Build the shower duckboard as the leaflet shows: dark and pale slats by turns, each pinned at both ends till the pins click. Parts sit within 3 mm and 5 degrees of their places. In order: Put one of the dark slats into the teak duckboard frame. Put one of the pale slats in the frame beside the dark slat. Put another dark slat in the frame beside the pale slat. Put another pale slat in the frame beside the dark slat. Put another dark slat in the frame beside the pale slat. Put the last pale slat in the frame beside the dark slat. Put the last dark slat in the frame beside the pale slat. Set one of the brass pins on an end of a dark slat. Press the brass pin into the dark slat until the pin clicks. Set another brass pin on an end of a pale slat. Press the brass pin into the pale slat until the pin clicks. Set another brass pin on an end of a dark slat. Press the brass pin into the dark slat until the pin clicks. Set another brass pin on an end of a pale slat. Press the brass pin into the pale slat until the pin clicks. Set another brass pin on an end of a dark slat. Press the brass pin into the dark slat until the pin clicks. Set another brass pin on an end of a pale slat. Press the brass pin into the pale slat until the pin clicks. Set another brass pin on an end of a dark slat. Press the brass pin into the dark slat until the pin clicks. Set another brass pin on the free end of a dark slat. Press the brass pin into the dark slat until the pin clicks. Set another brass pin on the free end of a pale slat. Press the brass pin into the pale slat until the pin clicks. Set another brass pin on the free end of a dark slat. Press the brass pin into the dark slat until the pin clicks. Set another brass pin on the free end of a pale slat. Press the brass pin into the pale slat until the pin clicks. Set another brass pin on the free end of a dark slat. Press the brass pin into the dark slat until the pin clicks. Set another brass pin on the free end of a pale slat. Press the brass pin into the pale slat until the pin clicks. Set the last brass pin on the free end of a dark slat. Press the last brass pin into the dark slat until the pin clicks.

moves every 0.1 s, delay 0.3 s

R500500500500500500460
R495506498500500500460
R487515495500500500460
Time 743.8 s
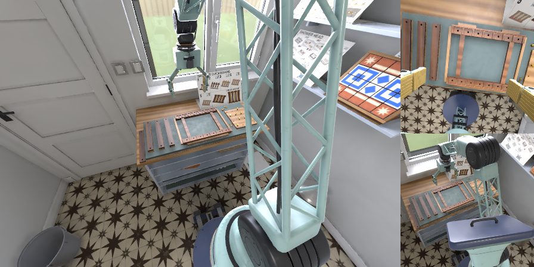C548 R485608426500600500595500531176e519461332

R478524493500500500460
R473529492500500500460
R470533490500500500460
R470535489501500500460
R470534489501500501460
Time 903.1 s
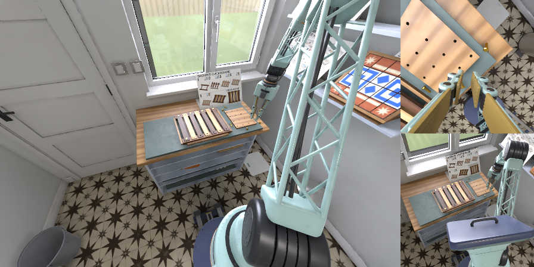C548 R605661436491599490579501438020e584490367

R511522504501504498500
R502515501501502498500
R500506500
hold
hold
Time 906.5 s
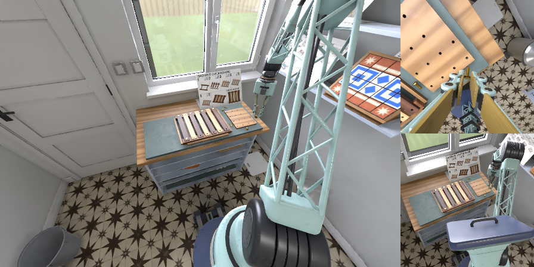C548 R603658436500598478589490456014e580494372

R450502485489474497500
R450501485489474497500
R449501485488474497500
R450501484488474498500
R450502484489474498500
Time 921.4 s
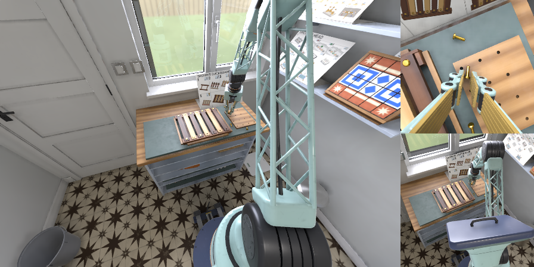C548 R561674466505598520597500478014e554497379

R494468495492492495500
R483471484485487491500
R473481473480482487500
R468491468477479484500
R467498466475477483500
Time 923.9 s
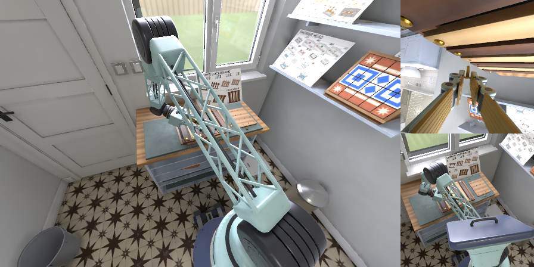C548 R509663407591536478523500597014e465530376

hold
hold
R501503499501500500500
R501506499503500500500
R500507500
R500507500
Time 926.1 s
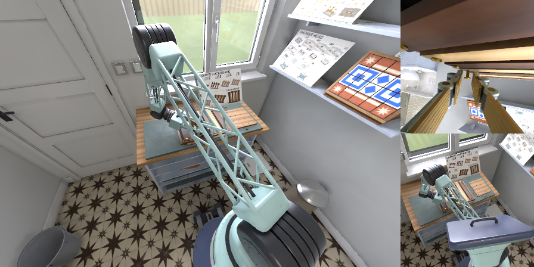C548 R509670407591536480522497597024e463535377

R501487504
R502490507
R503496510
R503502510
R502506505
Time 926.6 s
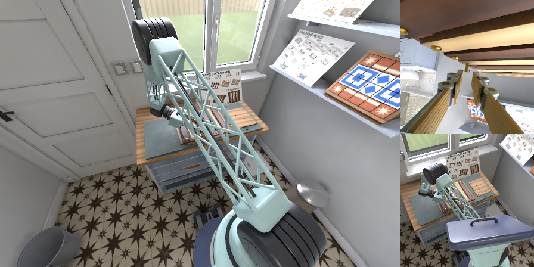C548 R509665408591537480522497598024e465531376

R501508501
R500509500
R500510500
R500510500
R500512500
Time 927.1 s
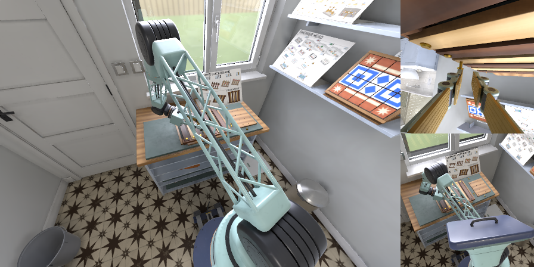C548 R511665411591536480523498597024e466533378

R500513499
R500510499
hold
R501508500501500502500
hold
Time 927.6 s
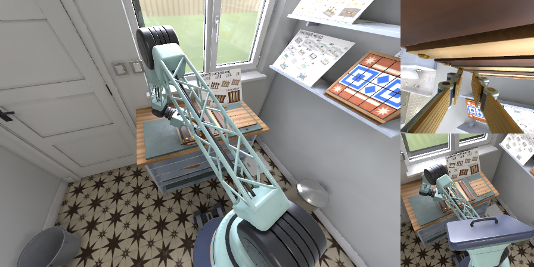C548 R510669411591535480522498597023e465537380

hold
R508498502503501502500
R517488504505503504500
R534485506509509507500
R544489508513515509500
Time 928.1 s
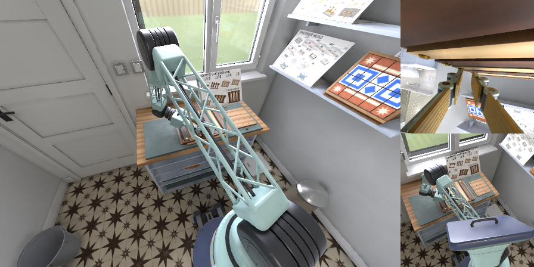C548 R510669411592534479522499597023e465538380

R550495510516520512500
R549496509519523514500
R548496509520524514500
R547496509521525515500
R546496508521525515500
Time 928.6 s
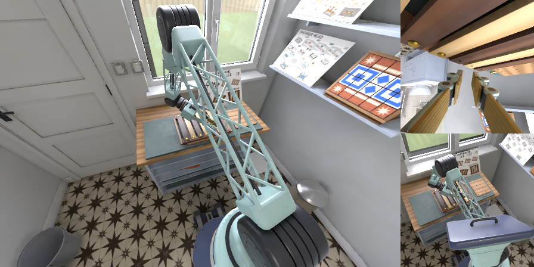C548 R529664415581550469543485589024e487522383

R544495506521524515500
R542497506520523514500
R543497505520523514500
R543497505520522514500
R543497504520521513500
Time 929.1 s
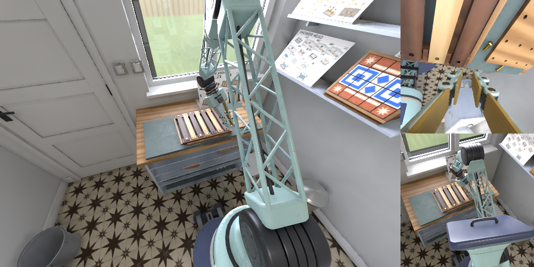C548 R555663419547580464583474550024e526500380

R543500505519521512500
R543507505517519512500
R538513503515517510500
R523519501511513507500
R509521500508508504500
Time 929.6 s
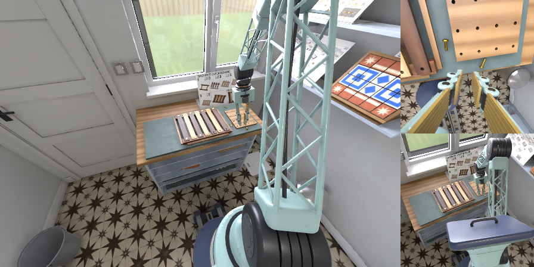C548 R579662422514598483599486502024e559484367

R502514500504503502500
hold
hold
hold
R499508499
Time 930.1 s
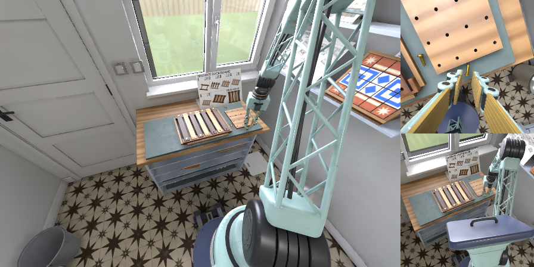C548 R590670423500600499598500479024e575485364

R499514498500501500500
R499516499
R500512499
R500509500
R500506500
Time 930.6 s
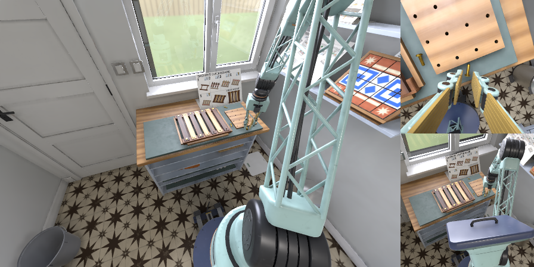C548 R590673422500600500598500479024e576486365

R500503500
hold
R500500500500500500476
hold
hold
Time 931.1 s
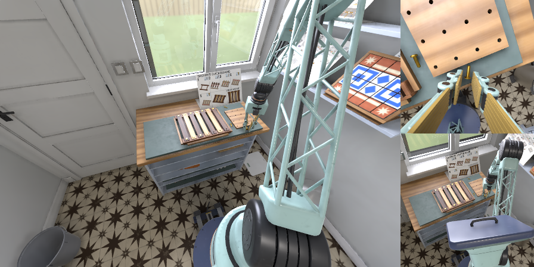C548 R590678422500600500598500479024e576489368

hold
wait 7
R500499500
hold
hold
hold
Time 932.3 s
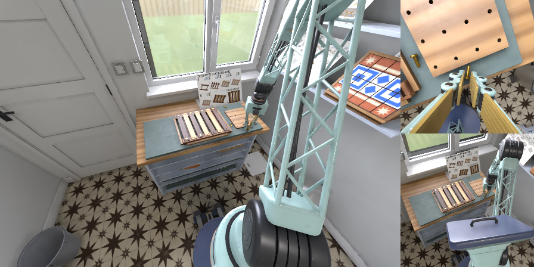C548 R590678422500600500598500479014e576489368

R500496500
R500491501500502500500
R498486504500509500500
R495485508500518500500
R492490511500527500500
R490496513500534500500
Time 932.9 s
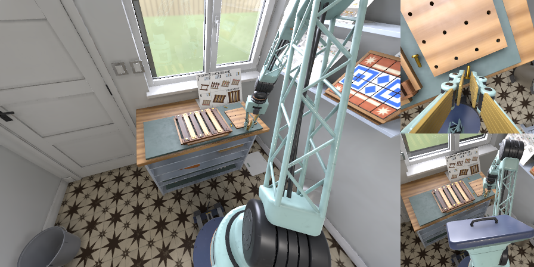C548 R590676422500600500597500477014e576488367

R490501514500537500500
R490501514500537500500
R490502513501535500500
R491504512501531500500
R494507508501520500500
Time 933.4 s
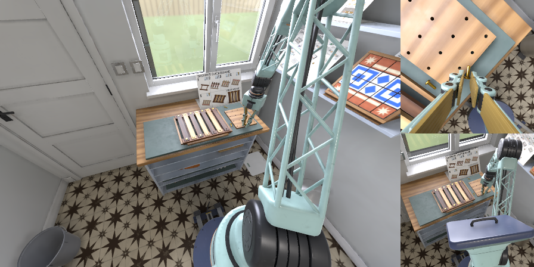C548 R586671428500600500572500430014e572487367

R497508503501510501510
R499504501
hold
R500500500500500500500
hold
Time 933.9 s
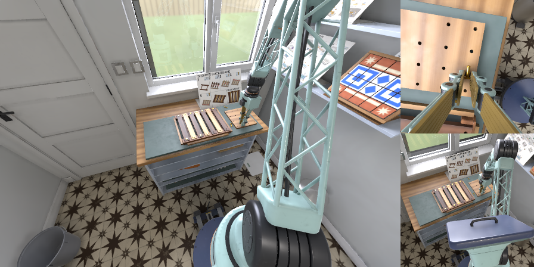C548 R582674433500600499532499405014e570490371

hold
hold
R500489500
R500479500501500498500
R499482499502500494500
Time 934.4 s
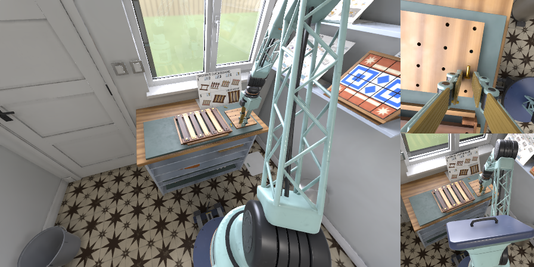C548 R582674433500600500531500405024e570490371

R498492499503500490500
R498497499503500489500
R498496499502500490500
R499498500502500492500
R500499501502500494500
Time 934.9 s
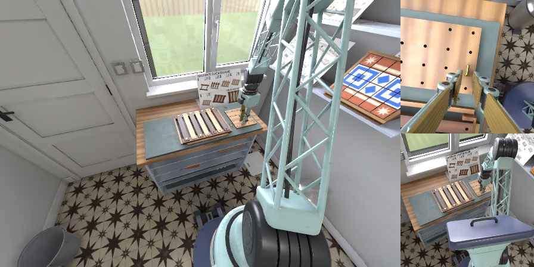C548 R582667433509599504531501405024e565485366

R500499500
hold
hold
R500507501
R500514501500499500500
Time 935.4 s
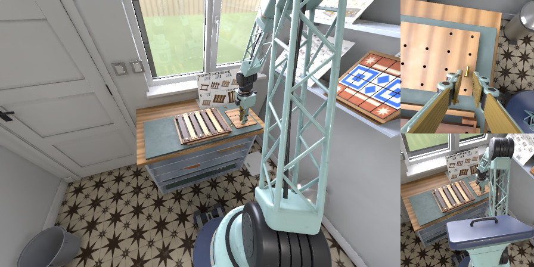C548 R581666433519598507531501405024e558483365

R500516500
R500512499
R500509500
R500506501
R500503500
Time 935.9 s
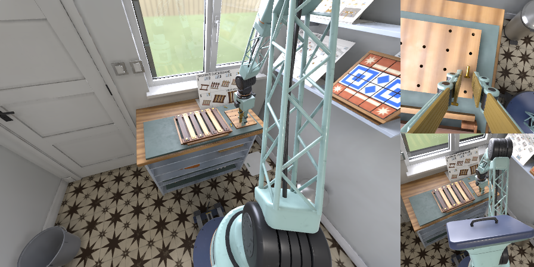C548 R581672433519598507532500405024e559486369

hold
hold
R500500500500500500475
hold
hold
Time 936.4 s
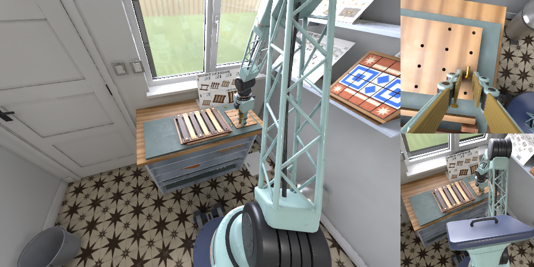C548 R581674433519598507532500405024e559488370

hold
hold
hold
R500493500
R500485500499500500500
R500477499497498502500
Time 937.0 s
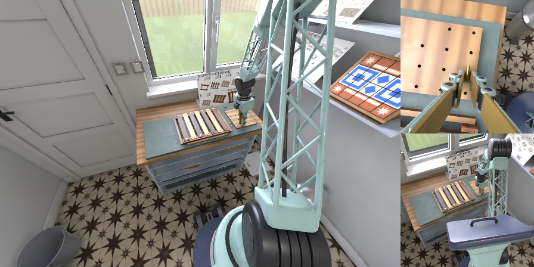C548 R581674433519598507532500405014e559488370

R498474500495497505500
R492476496491495509500
R484479494489493512500
R477487492486492516500
R469495489483490520500
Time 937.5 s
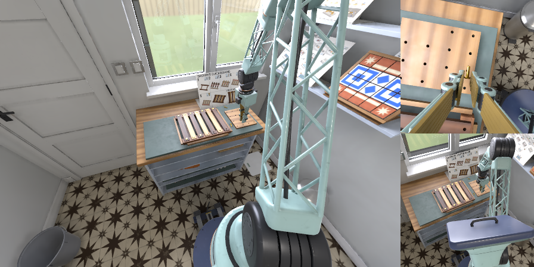C548 R580664433515599503535497406014e559483365

R465501488480488524500
R464502488479487526500
R465503489479487526500
R466504489478487526500
R466505489478488525500
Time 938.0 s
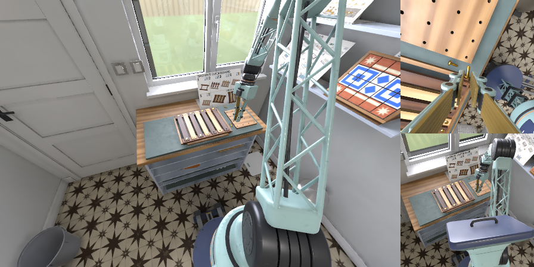C548 R567658428490597478553487416014e564487369

R465506488479488525500
R463506486479488524500
R461506485480489523500
R458506484480490521500
R463507485484492516500
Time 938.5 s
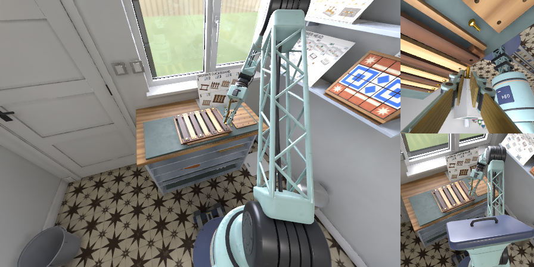C548 R546660421462568437580489441014e567515391

R472508488490495511500
R484505493495499506500
R494502498498501503500
hold
hold
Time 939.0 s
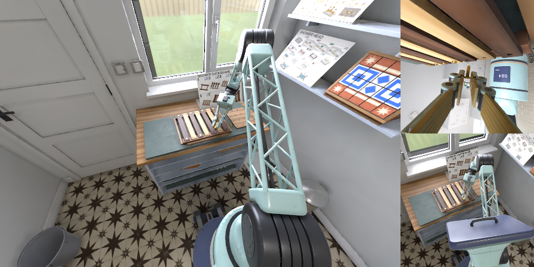C548 R528663414460538417590499456014e557542405

R500504499
R500507500501500501500
R500508500
R500507500
R500506500
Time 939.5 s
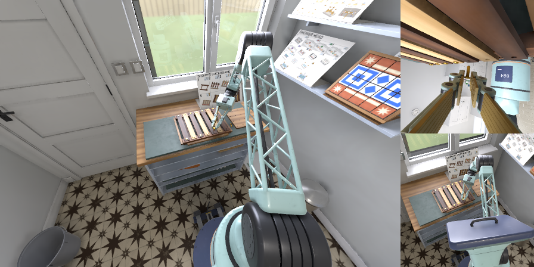C548 R528664414458536417589501455014e558545406

R500506500
R500506500
R500506500
R500504500
hold
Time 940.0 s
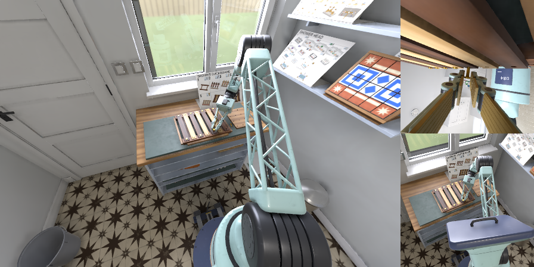C548 R528668414458536417589502455014e558547407

hold
R500501500500500500510
R500501500500500500509
hold
hold
R500499500
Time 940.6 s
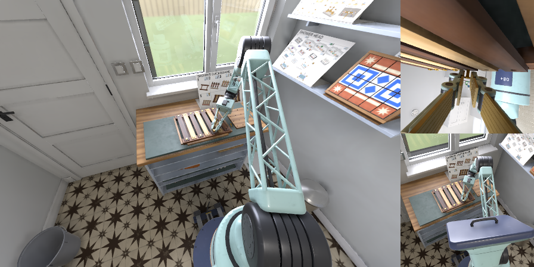C548 R528669414458536417589502455017e558549408

R499493500
R499488501
R497486501
R495487502
R491492504
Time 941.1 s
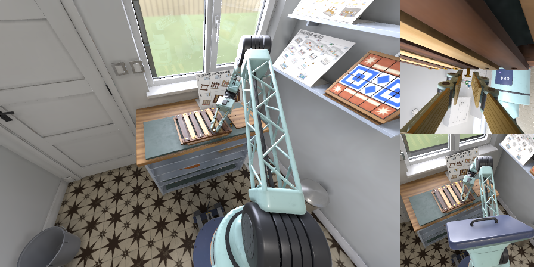C548 R527667414458536417589502455024e558548407

R489499505
R493504502
R498507500
R501509500
R500510500
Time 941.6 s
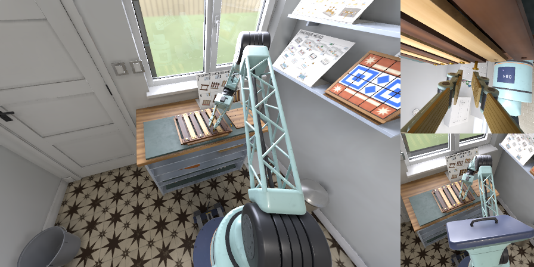C548 R523663416458537417590502456024e555545406

R500510500
R500510500
R500512500
R500512500
R500509500
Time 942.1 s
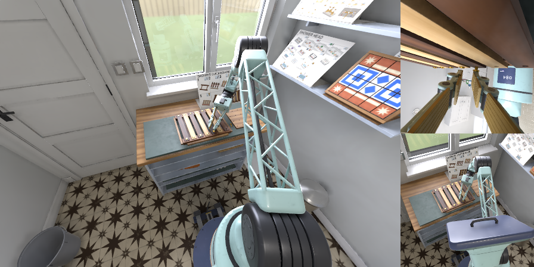C548 R523667416458535417590501455024e555549408

hold
hold
R503497506503501500500
R506488514504502498500
R513485527505506494500
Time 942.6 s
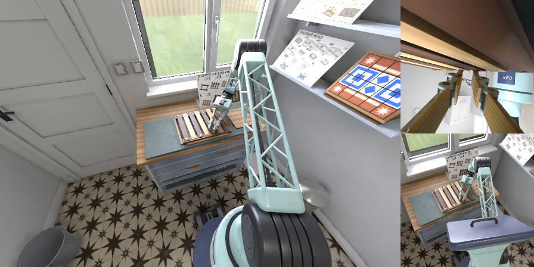C548 R523669416458534416590501455023e555551409

R518490538505512489500
R521495543506516486500
R520496543507519483500
R520497543509521480500
R521498543510523479500
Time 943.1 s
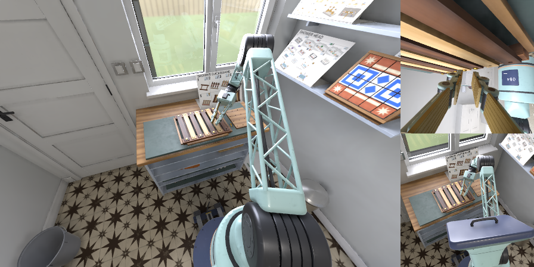C548 R530664429453545424583493445024e560547407

R519496543511524478500
R518496543511525476500
R518496543511525475500
R518497543512525475500
R517498543512525475500
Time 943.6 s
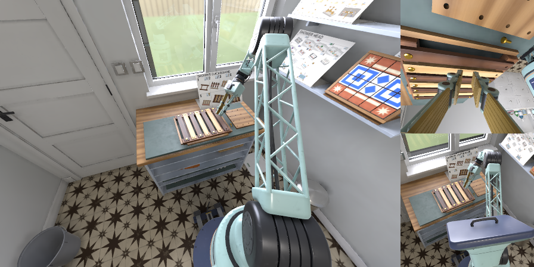C548 R540663453451573452548477415024e568533400

R517497543511524476500
R516498544511522477500
R515500544510520478500
R514506540509517481500
R512514534508514484500
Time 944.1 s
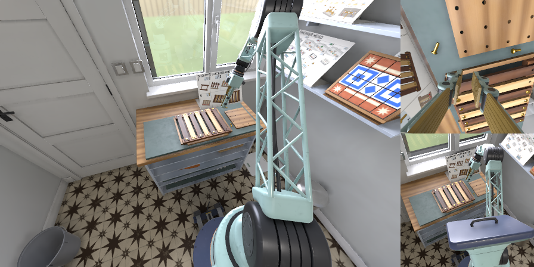C548 R550661476473595483495481402024e563517392

R507521521506510488500
R501522509505507491500
R500514502
hold
hold
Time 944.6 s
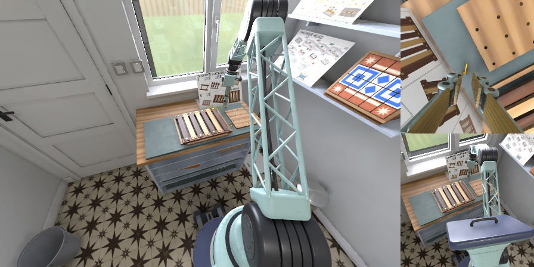C548 R556668493496600497467496406024e555520395

hold
hold
hold
R499507500
R500514500
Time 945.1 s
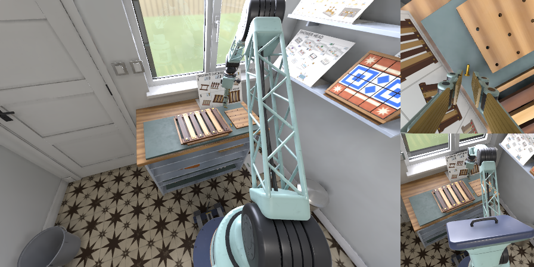C548 R556670493500600499465499406024e553520395

R500516500
R500512500
R500509500
R500506500
R500503500
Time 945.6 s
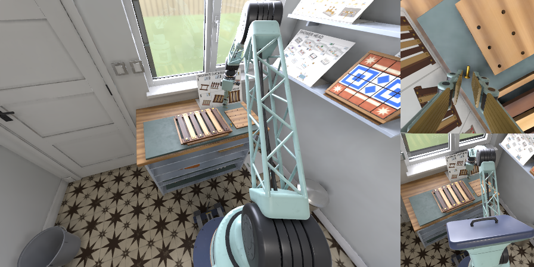C548 R556675493500600499465499406024e553523397

hold
R500500500500500500476
hold
hold
hold
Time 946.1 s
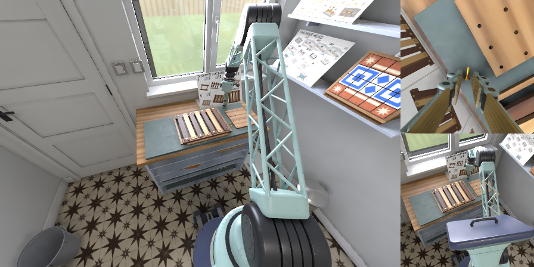C548 R556678493500600500465499406024e553524397

hold
hold
R500496500
R500492500
R501487497500498500500
R502485492500493500500
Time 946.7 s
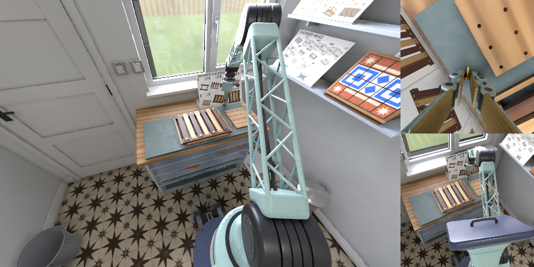C548 R556677493500600499465499406014e553524397

R505489481500483500500
R508496471500473500500
R509499467499469500500
R508499468498469500500
R507503474498475500500
